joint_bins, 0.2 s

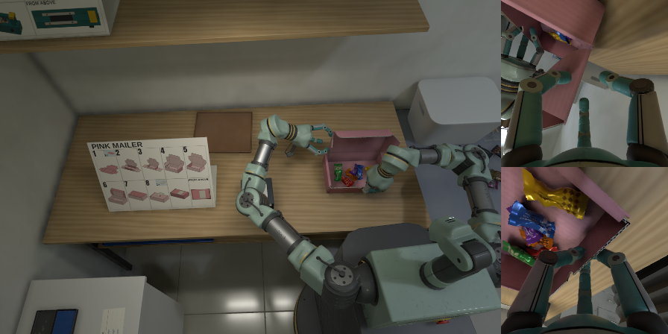R joints 81 21 -74 118 -138 124 53, 405 -26 44, 5 11 -99, -100 2 -5, 0, tips 0 -8 145, 4 5 145, -5 4 145. L joints 74 38 -58 73 -83 92 54, 582 116 136, -3 -86 -50, 61 38 -70, 50, tips 0 34 146, 28 -14 145, -29 -18 146. Torso joints 248. Base. Camera -106 439 1192, 50 -2 -86, -11 -99 -4

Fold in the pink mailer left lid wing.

128 128 128 128 128 128 128 70 128 128 128 128 128 128 128 128 128 131 119 126 125 126 128 115 94 128 128 128 128 128 129 128 128 128 128 128 128 128
